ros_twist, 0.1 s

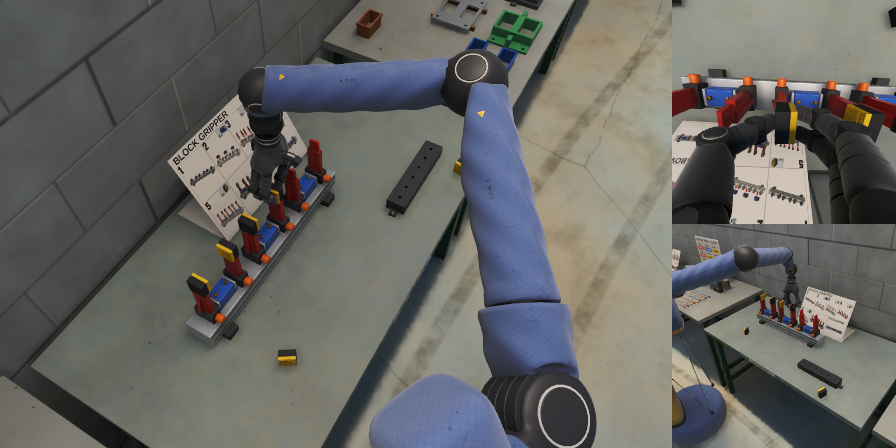R 865 -376 242, -1 3 -100, -26 97 3, 19, tips 0 -20 176, 15 22 178, -15 22 177. Base. Camera 107 147 1379, 41 -40 -82, -70 -71 0

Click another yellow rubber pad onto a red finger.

twist: {linear: {x: -0.003, y: 0.004, z: -0.033}, angular: {x: 0.00, y: 0.00, z: 0.00}}
gripper: {position: 0.004}
thumb: {thumb_x: 0.000, thumb_y: 0.000, thumb_z: 0.000}
index: {index_x: 0.000, index_y: 0.000, index_z: 0.000}
middle: {middle_x: 0.000, middle_y: 0.000, middle_z: 0.000}
cmd_vel: {linear: {x: 0.000, y: 0.000}, angular: {z: 0.00}}
